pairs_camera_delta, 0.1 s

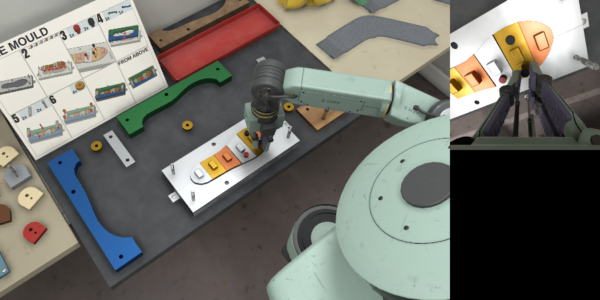R 90 -21 1128, -1 50 87, 98 -18 11, 12. Base. Camera 1038, 2 -50 -87

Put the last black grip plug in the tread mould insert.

position x=+0 y=+0 z=+1 grip=-12 | base forward=+0 left=+0 turn_left=+0.0
